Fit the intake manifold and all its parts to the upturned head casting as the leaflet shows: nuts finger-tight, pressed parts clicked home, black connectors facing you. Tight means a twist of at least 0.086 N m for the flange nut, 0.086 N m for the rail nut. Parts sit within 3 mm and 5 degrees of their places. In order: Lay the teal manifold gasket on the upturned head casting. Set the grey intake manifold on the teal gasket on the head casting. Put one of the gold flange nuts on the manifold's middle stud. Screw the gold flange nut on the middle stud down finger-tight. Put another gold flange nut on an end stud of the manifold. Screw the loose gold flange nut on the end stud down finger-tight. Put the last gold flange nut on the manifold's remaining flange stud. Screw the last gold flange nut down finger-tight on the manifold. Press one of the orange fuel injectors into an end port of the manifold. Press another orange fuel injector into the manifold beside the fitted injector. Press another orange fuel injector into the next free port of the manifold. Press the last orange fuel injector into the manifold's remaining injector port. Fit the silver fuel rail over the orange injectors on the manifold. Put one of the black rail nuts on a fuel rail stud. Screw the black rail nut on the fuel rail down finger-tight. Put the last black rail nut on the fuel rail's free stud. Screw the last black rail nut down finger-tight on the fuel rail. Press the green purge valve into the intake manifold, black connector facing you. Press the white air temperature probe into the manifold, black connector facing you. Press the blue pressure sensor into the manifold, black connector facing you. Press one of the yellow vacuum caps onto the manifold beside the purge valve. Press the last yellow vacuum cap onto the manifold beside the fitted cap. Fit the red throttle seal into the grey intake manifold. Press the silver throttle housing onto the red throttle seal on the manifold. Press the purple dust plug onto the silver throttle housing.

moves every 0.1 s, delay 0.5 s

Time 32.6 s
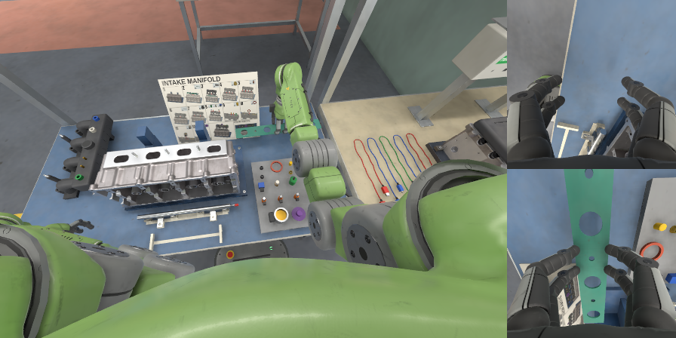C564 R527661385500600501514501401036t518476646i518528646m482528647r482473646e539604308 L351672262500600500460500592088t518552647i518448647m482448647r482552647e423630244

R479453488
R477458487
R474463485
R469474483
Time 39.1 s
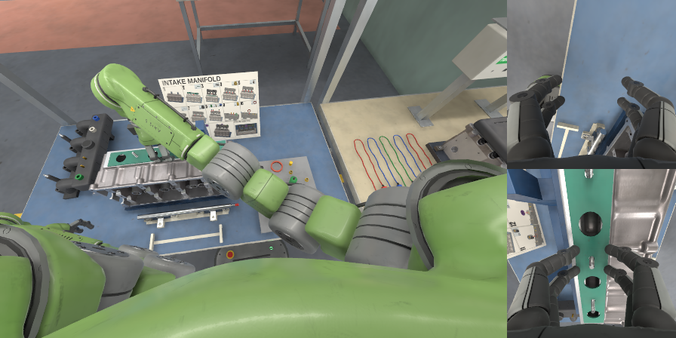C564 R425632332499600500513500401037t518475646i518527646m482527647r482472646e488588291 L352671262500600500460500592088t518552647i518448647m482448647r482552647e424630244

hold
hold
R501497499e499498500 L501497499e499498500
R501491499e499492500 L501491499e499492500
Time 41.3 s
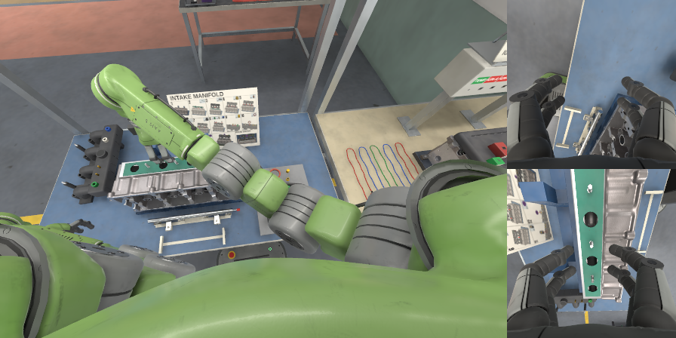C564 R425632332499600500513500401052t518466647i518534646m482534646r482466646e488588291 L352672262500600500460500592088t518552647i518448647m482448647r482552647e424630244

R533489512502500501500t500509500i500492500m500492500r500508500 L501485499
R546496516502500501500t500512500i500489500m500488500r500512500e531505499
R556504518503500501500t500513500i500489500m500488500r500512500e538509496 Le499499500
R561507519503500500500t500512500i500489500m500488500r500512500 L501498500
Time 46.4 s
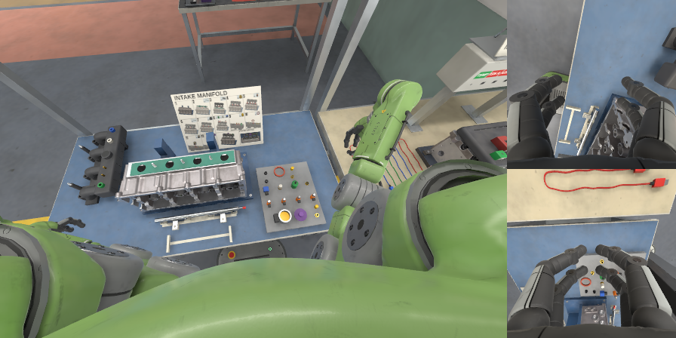C564 R597651348500600500513500401012t518486647i518514646m482514647r482486647e562607282 L351662261500600500460500592088t518552647i518448647m482448647r482552646e421623244

L499500499 B491567483
B491567483
B491566483
B491564484
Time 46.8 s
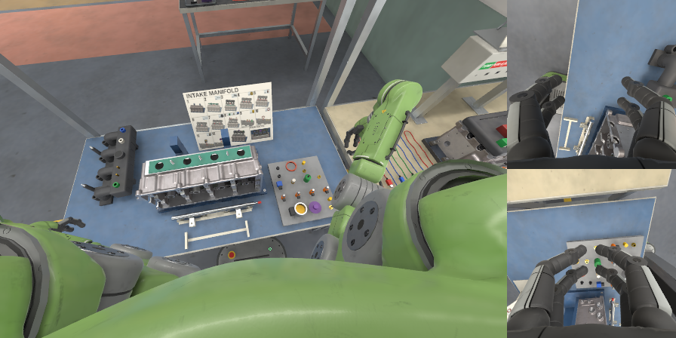C564 R598652348500600500513500401012t518486647i518514646m482514647r482486647e562607282 L351662262500600500460500592088t518552647i518448647m482448647r482552646e421623244

B491562485
B492558486
B493554486
B494548487
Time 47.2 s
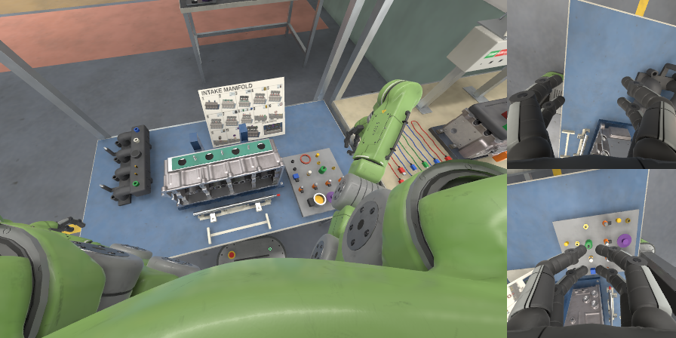C564 R598651349500600500513500401012t518486647i518514646m482514647r482486647e563607282 L351662262500600500460500592088t518552647i518448647m482448647r482552646e422623244

B494542489
B495535492
B496527493
B497519495
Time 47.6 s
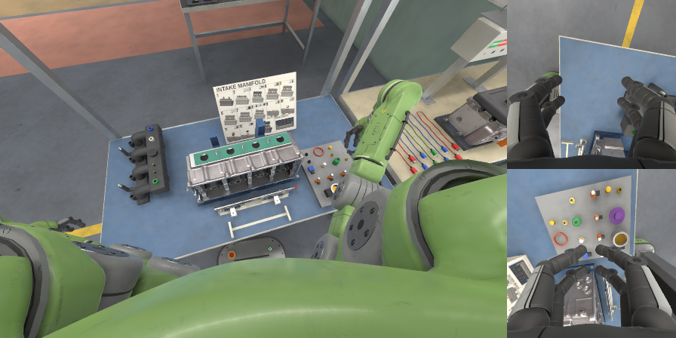C564 R598651349500600500513500401012t518486647i518514646m482514647r482486647e563607283 L351662262500600500460500592088t518552647i518448647m482448647r482552646e423623244

B498511497
hold
hold
hold
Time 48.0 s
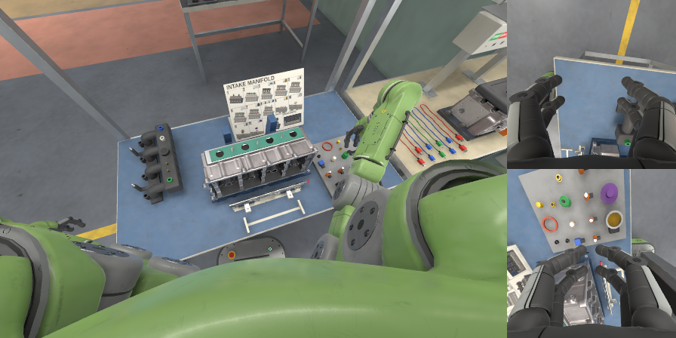C564 R598651349500600500513500401012t518486647i518514646m482514647r482486647e564607283 L352662262500600500460500592088t518552647i518448647m482448647r482552646e423623244

hold
hold
hold
L503501507500503500500
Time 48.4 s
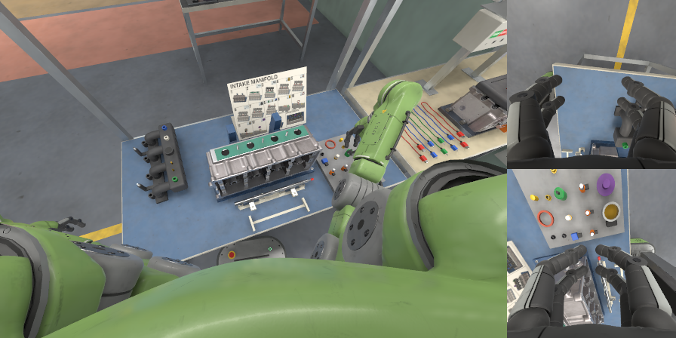C564 R598651349500600500513500401012t518486647i518514646m482514647r482486647e564607283 L352662262500600500460500592088t518552647i518448647m482448647r482552646e423623244

Re500501500 L508502517500508500500e505497504
L515504532500514500500
L520506544500520500500
L523508553500524500500
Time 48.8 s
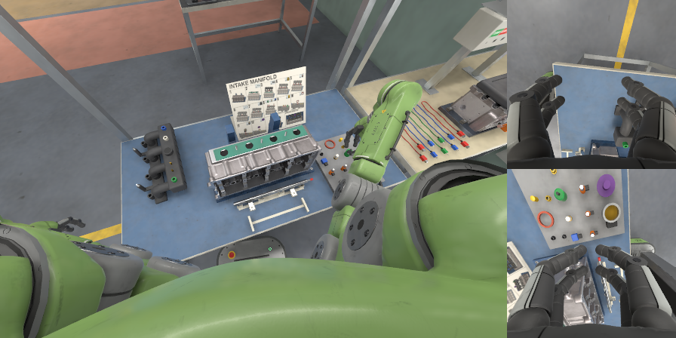C564 R598651348500600500513500401012t518486647i518514646m482514647r482486647e562607282 L351662262500600500460500592088t518552647i518448647m482448647r482552646e422623244

L525509559501526500500
L526510561501527500500
L526511561501527500500
L526510560501527500500
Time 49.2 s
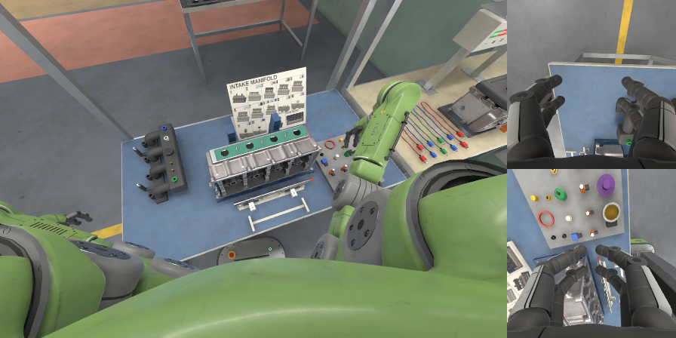C564 R598652349500600500513500401012t518486647i518514646m482514647r482486647e563608282 L354664269500600500470500595088t518552647i518448647m482448647r482552646e424623246

L526510561501528499500
L526510561502527499500
L526510562502527500500
L526510561502527500500
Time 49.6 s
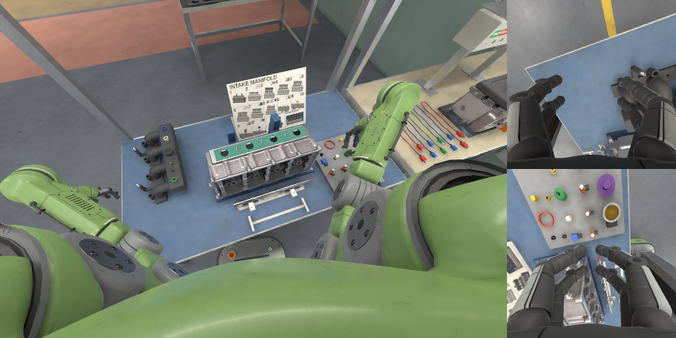C564 R598652348500600500513500401012t518486647i518514646m482514647r482486647e563608282 L364668293500600499507501600088t518552647i518448647m482448647r482552646e426625252

L526510561501528500500
L526510561502527500500
L525511560502527500500
L523514554502524500500
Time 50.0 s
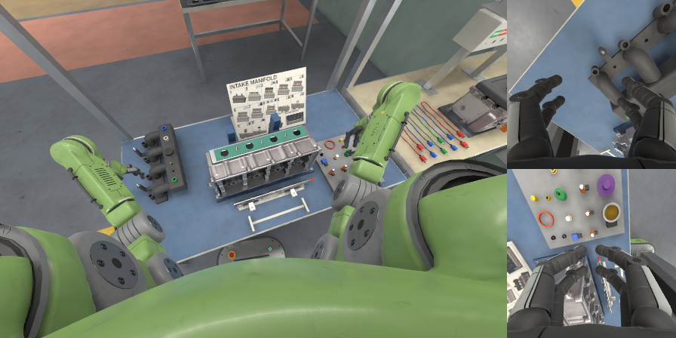C564 R598652348500600500513500401012t518486647i518514646m482514647r482486647e563608282 L375672319501600499545501589088t518552647i518448647m482448647r482552646e425624263

L519516547502521500500e500486536
L513514532502514500500
L508510518502509500500
L503505508
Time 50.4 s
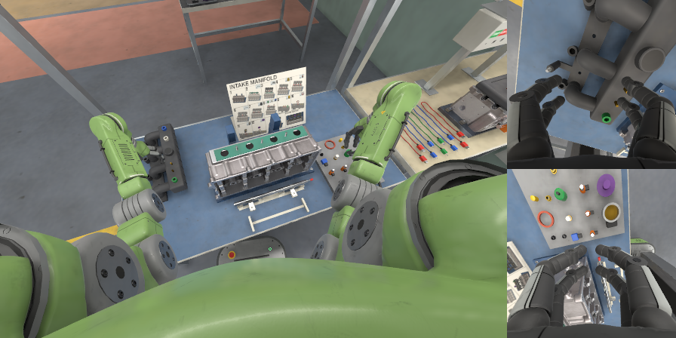C564 R598652348500600500513500401012t518486647i518514646m482514647r482486647e563608282 L386677345500600498576501565088t518552647i518448647m482448647r482552646e424620279

L501503502
L499500500501500500500
hold
hold
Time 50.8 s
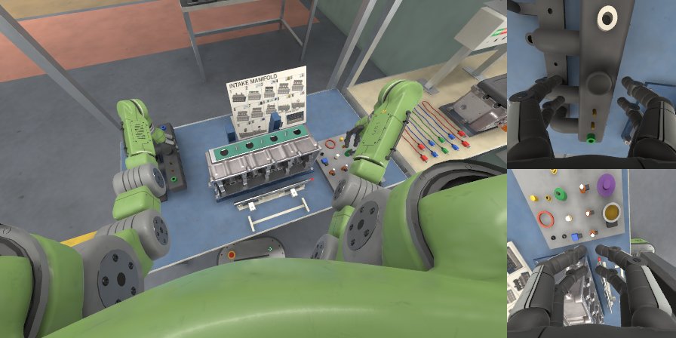C564 R598651348500600500513500401012t518486647i518514646m482514647r482486647e563607281 L394682364500600498592501540088t518552647i518448647m482448647r482552646e424612294

L500499499
hold
hold
hold
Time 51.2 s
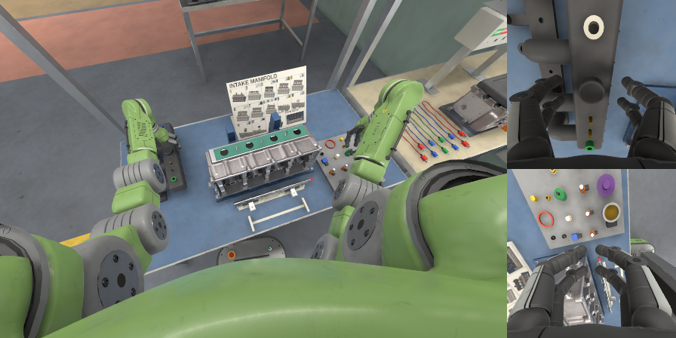C564 R598651348500600500513500401012t518486647i518514646m482514647r482486647e563607282 L395684367500600499593500536088t518552647i518448647m482448647r482552646e424612296

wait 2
L500502498
L500505498
L501511498
L501515498
L501519498
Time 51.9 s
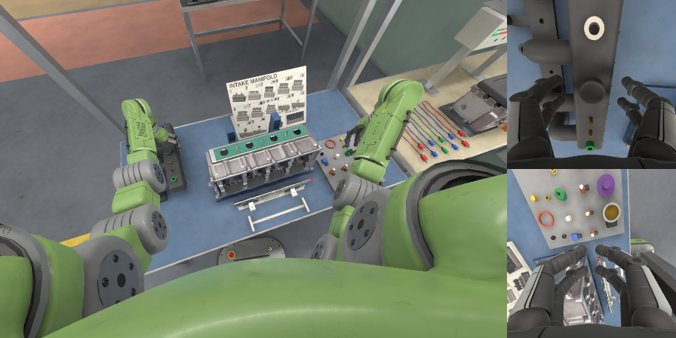C564 R598651348500600500513500401012t518486647i518514646m482514647r482486647e563607282 L395684367500600500593500536088t518552647i518448647m482448647r482552646e424612296

L500518499
L500515499
L500509499
L500504498
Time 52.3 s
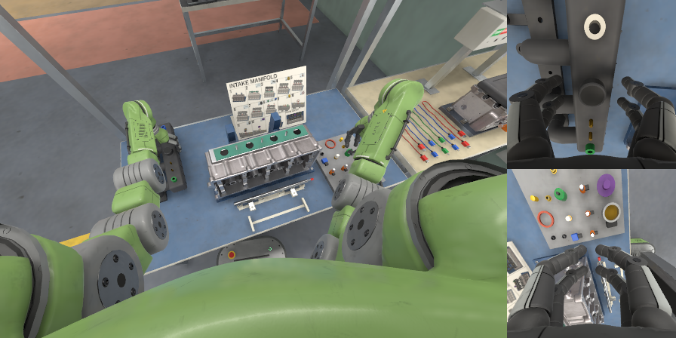C564 R598651348500600500513500401012t518486647i518514646m482514647r482486647e563607282 L395686367500600500593500537088t518552647i518448647m482448647r482552646e424612296

hold
hold
Lt500495500i500502500m500502500r500497500
Lt500489500i500508500m500508500r500491500
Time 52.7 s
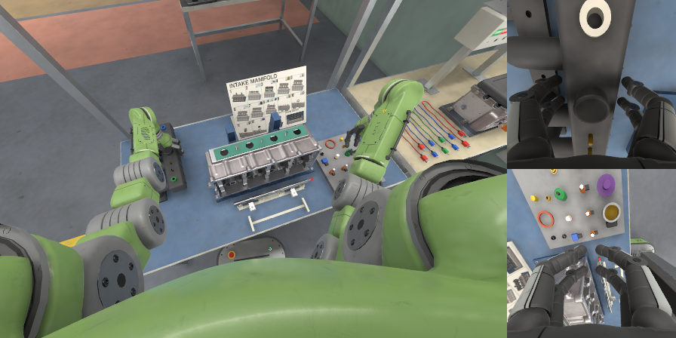C564 R598651348500600500513500401012t518486647i518514646m482514647r482486647e563607282 L395694366500600499593500537088t518552647i518448647m482448647r482552646e424612297

Lt500487500i500512500m500512500r500488500
L500499499t500492500i500512500m500512500r500488500
Lt500507500i500512500m500512500r500488500
Lt500501500i500509499m500509499r500490499
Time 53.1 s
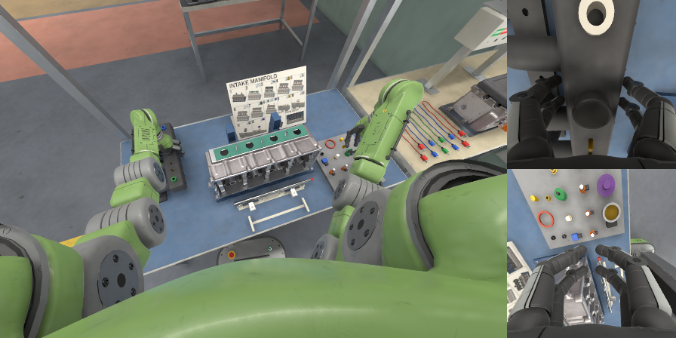C564 R598651348500600500513500401012t518486647i518514646m482514647r482486647e563607282 L395696366500600500593500536088t518552647i518448647m482448647r482552646e424613297

Lt500483498i500531493m500531493r500468493
Lt500465492i500549481m500549481r500449481
Lt500464489i500553476m500553476r500444475
hold
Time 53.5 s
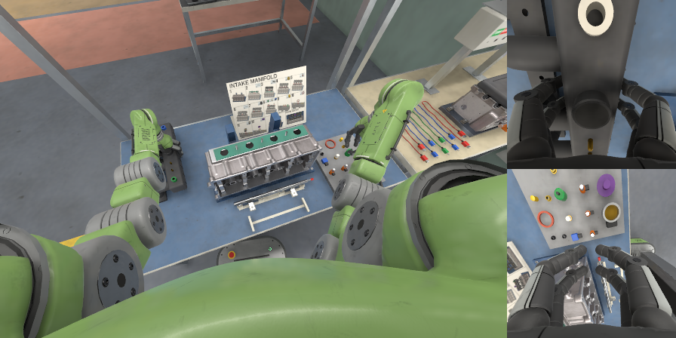C564 R598651348500600500513500401012t518486647i518514646m482514647r482486647e563607282 L395696366500600500593500536068t518542647i518458647m482458647r482542647e424613297

Li500552477m500552477
Lr500445476
Lt500466490
hold
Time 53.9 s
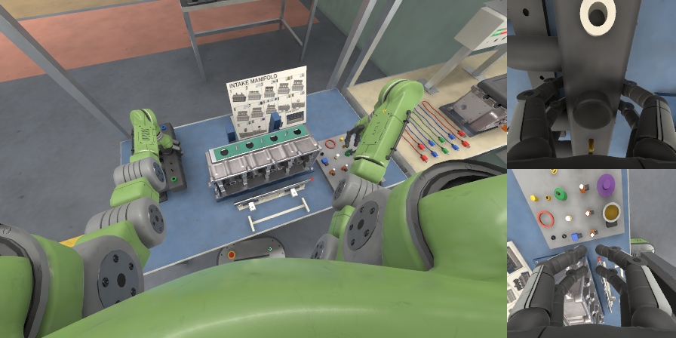C564 R598651348500600500513500401012t518486647i518514646m482514647r482486647e563607282 L395696366500600500593500537063t518541647i518462646m482462646r482541646e424613297

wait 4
L500497499
hold
hold
L501493499
L501487499
L504474500501499500500
L506462501501497501500
L510452501500496501500
L514441501500495501500
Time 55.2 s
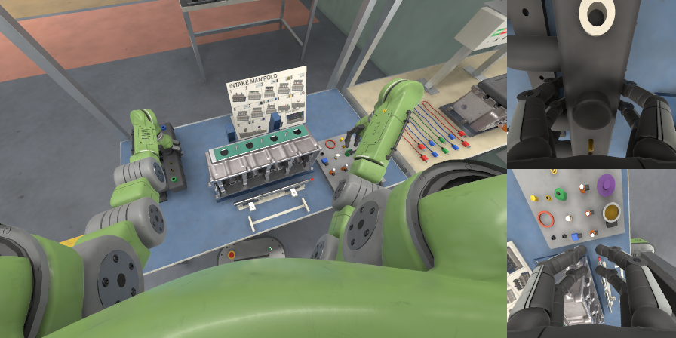C564 R598651348500600500513500401012t518486647i518514646m482514647r482486647e563607281 L395696366500600500593500537063t518541646i518462646m482462646r482540646e424613297

L516439503500494502500
L516441504499493502500
L516445502498493502500
L515444503499493502500
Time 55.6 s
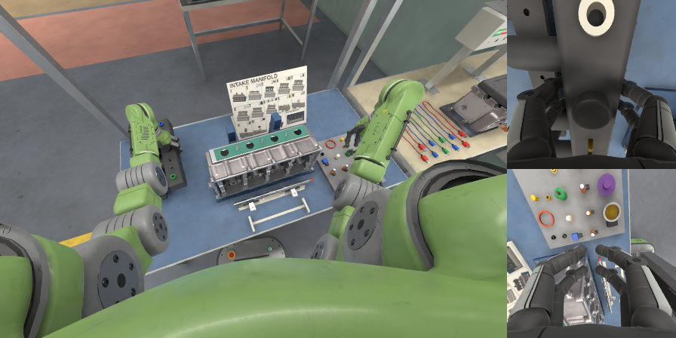C564 R598650347500600500513500401012t518486647i518514646m482514647r482486647e563607281 L398686366501600501592499539063t518541646i518462646m482462646r482540646e426614294

L516444502499493501500
L517444502499493501500
L520447502499493501500
L523450503499491502500
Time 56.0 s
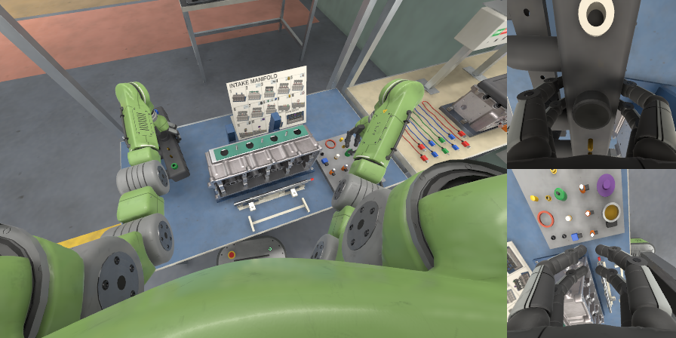C564 R598650348500600500513500401012t518486647i518514646m482514647r482486647e563607281 L404665367501600501588498547063t518541646i518462646m482462646r482540646e428610293

L529456504499488502500e513472509
L535461505499486501500
L540466505499484501500
L542471505499482502500
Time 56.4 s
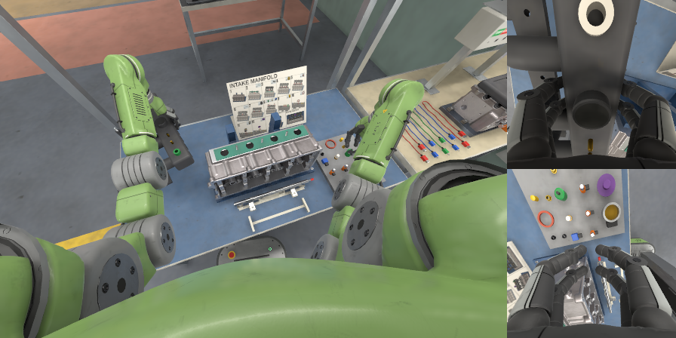C564 R598650348500600500513500401012t518486647i518514646m482514647r482486647e563607281 L412642368502600501582498557063t518541646i518462646m482462646r482540646e432599295

L544475505499482502500
L545480505499481501500
L546486505499481501500
L547490506499481501500
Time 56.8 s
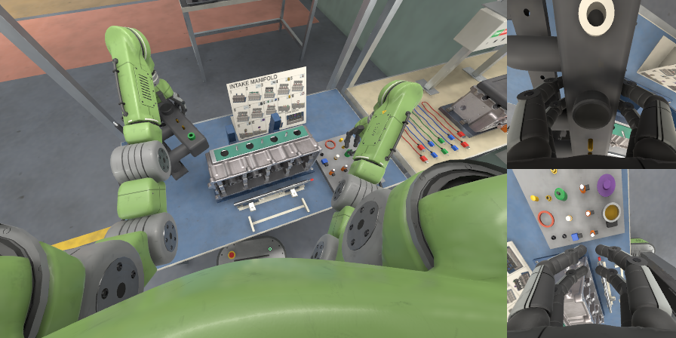C564 R598652348500600500513500401012t518486647i518514646m482514647r482486647e563607281 L423630370501600501572498569063t518541646i518462646m482462646r482540646e436593297

L547494505499481501500
L547494505499480500500
L547494505499480500500
L547494505499480500500
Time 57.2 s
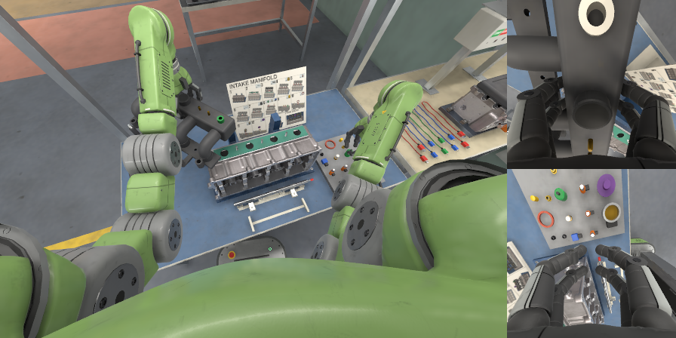C564 R598652348500600500513500401012t518486647i518514646m482514647r482486647e563607281 L441622373500600501550499586063t518541646i518462646m482462646r482540646e444588300

L547495505499481500500
L547495505499481500500
L547495505499480500500
L545496504500480500500
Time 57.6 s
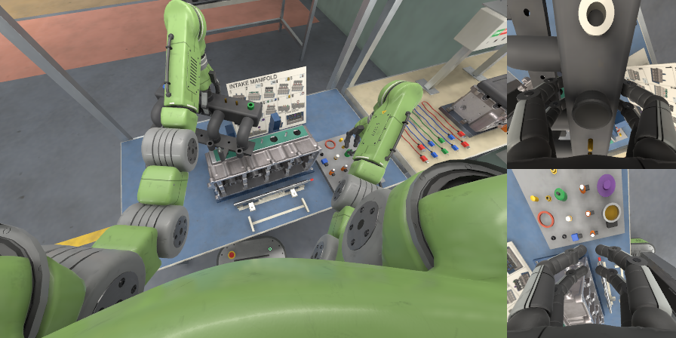C564 R598652348500600500513500401012t518486647i518514646m482514647r482486647e562607281 L461622376500600501523499597063t518541646i518462646m482462646r482540646e453587303

L540500503500483500500
L533504502499486499500
L522505501499490499500
L511505499499495499500
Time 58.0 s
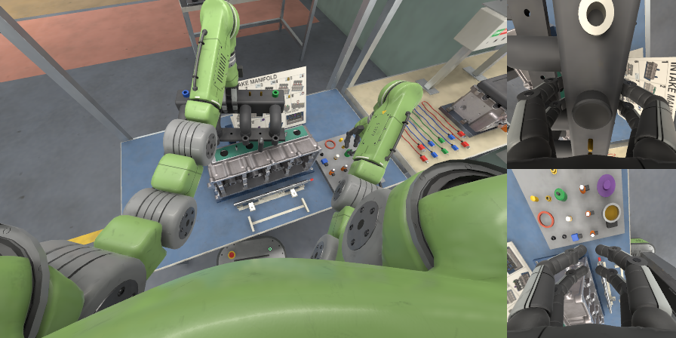C564 R598652348500600500513500401012t518486647i518514646m482514647r482486647e562607281 L481622379499600500495500600063t518541646i518462646m482462646r482540646e463587308

L503503498499498499500
L499500498
L498497497
hold
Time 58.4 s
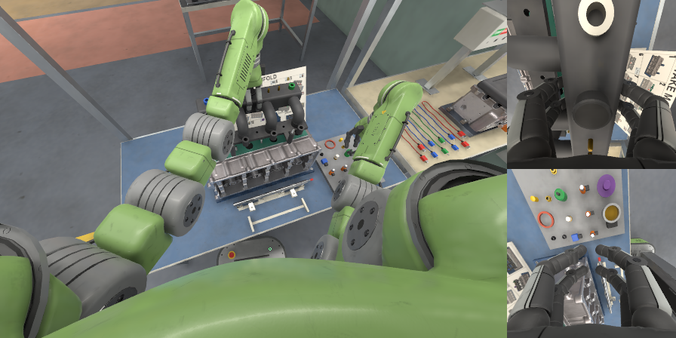C564 R597652347500600500513500401012t518486647i518514646m482514647r482486647e562607281 L497625382499600500471499596063t518541646i518462646m482462646r482540646e473587311

hold
Le497474497
L498494497
Le497474497
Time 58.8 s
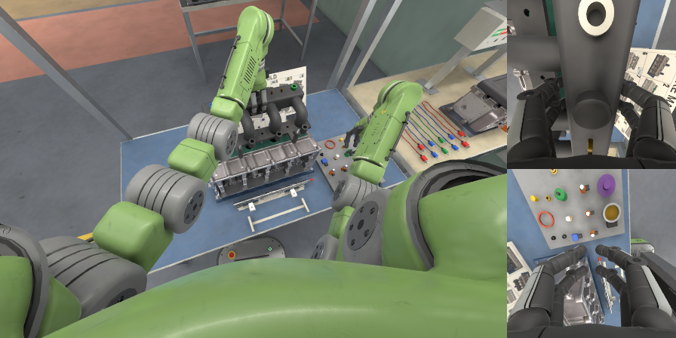C564 R597652347500600500513500401012t518486647i518514646m482514647r482486647e562607281 L499628382499600501468499595063t518541646i518462646m482462646r482540646e475587312

Le497474497
Le498479498
L498494496
L497494494
Le496476495
Le497480497
Le498479498
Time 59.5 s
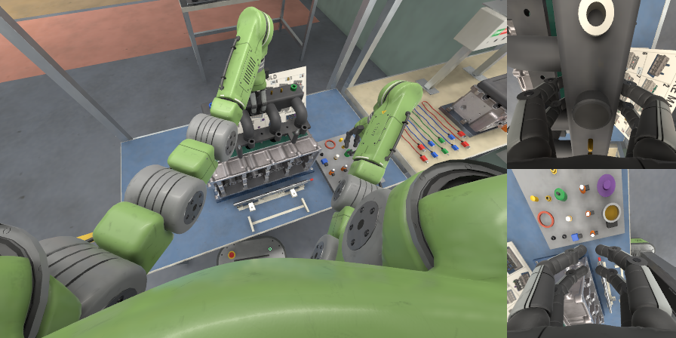C564 R597652347500600500513500401012t518486647i518514646m482514647r482486647e562607281 L499628382499600501468499595063t518541646i518462646m482462646r482540646e475588312

Le498479498
hold
hold
hold
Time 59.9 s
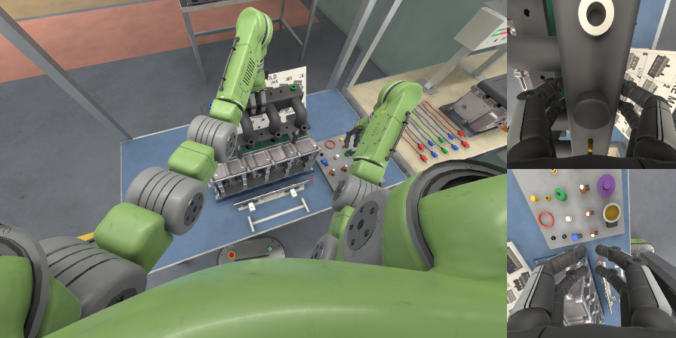C564 R597652348500600500513500401012t518486647i518514646m482514647r482486647e562607281 L499628382499600501468499595063t518541646i518462646m482462646r482540646e475589311

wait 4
L499498497
L499502497498500498500
L499505497
L498504497498499498500
L498502497
L498500497
L500497497
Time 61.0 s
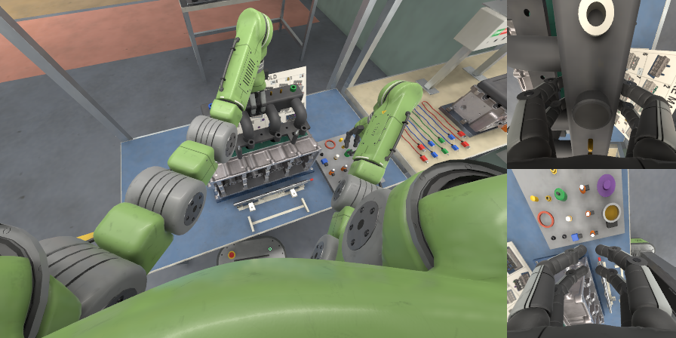C564 R597652348500600500513500401012t518486647i518514646m482514647r482486647e562607281 L499629382499600501468499595063t518541646i518462646m482462646r482540646e475589311

L500496496498500499500
L500496495
L498496494
L497495496
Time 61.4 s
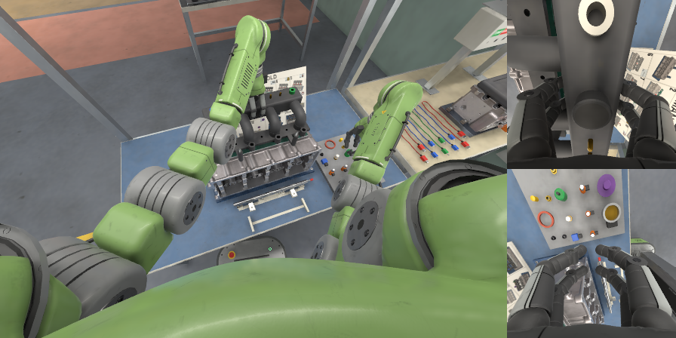C564 R597652347500600500513500401012t518486647i518514646m482514647r482486647e562607281 L499633382501600499467501594063t518541646i518462646m482462646r482540646e474591311

L496495497
L498495498498500499500
L499496499
L500496498
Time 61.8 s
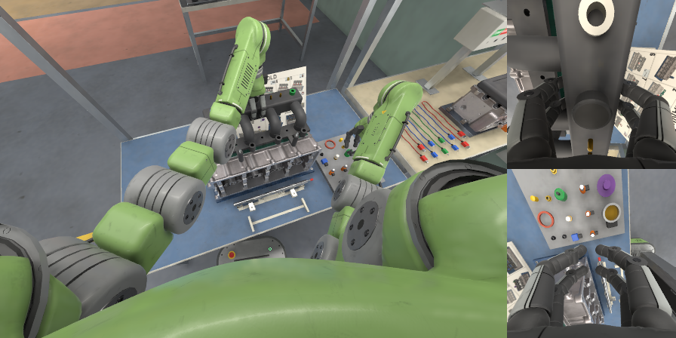C564 R598652348500600500513500401012t518486647i518514646m482514647r482486647e562607281 L499633382501600499467502594063t518541646i518462646m482462646r482540646e474591311

L499498496
hold
hold
hold
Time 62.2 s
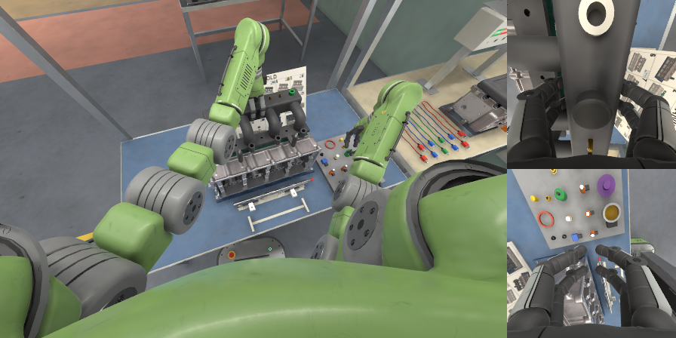C564 R597652348500600500513500401012t518486647i518514646m482514647r482486647e562607281 L499634382501600498467502594063t518541646i518462646m482462646r482540646e474591311

hold
L499496496
L499498496
L499500497
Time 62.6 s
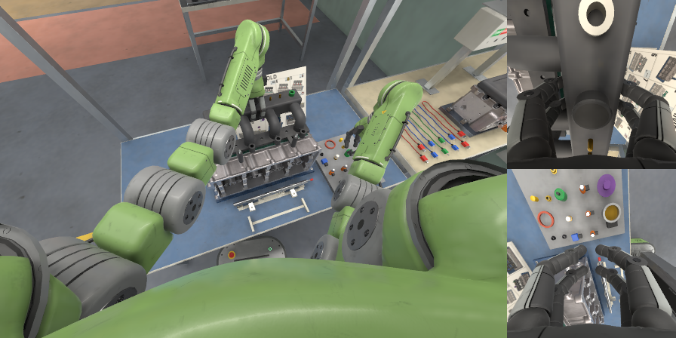C564 R597652347500600500513500401012t518486647i518514646m482514647r482486647e562607281 L499635382501600498467502594063t518541646i518462646m482462646r482540646e474591311

L499501497
L499502497
L498502497
L498500497
L498502496500500500500t500474494i500542485m500542485r500456486
Lt500491499i500515498m500515498r500484498
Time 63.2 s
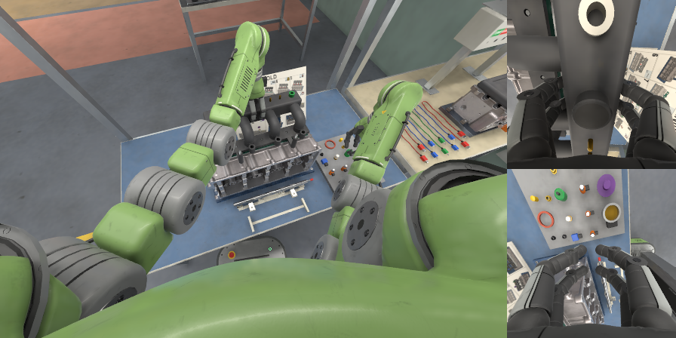C564 R597652348500600500513500401012t518486647i518514646m482514647r482486647e562607281 L499636382501600498467502595063t518541646i518462646m482462646r482540646e474592311

Lt500501500i500500501m500500501r500500501
L498501497t500501500i500499500m500499500r500501500
Lt500501500i500498500m500498500r500501500
Lt500501500i500498500m500498500r500501500
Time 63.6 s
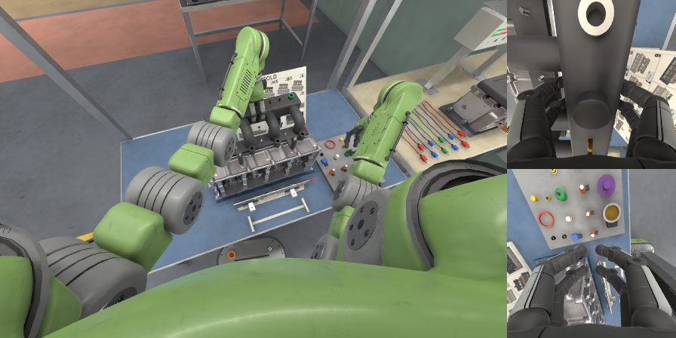C564 R597652348500600500513500401012t518486647i518514646m482514647r482486647e562607281 L499639382502600498467502594063t518541646i518462646m482462646r482540646e473593311

Lt500504500i500493500m500493500r500504500
Lt500508500i500491500m500491500r500508500
Lt500506500r500506500
L499499498t500502500r500503500
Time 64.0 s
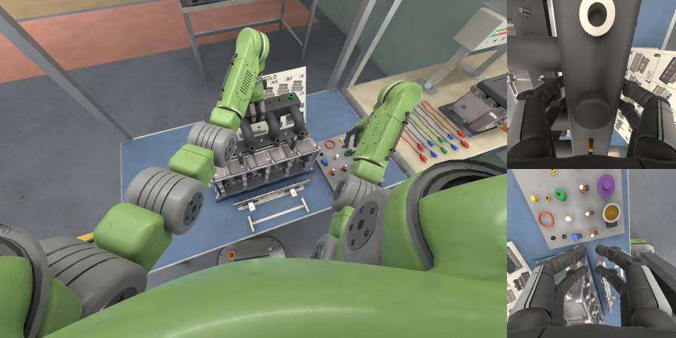C564 R597652348500600500513500401012t518486647i518514646m482514647r482486647e562607281 L499639382501600499467501594068t518543646i518460647m482460647r482543647e473593311

hold
hold
hold
hold
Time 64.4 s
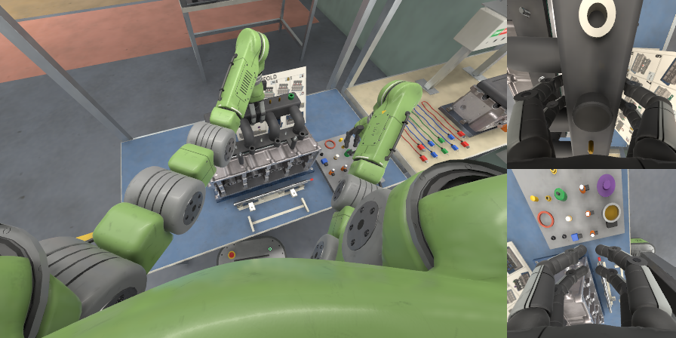C564 R597652348500600500513500401012t518486647i518514646m482514647r482486647e562607281 L499639382501600498467502594078t518548646i518454647m482454647r482547647e473593311

L499499499
hold
L499499499
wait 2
L499494498
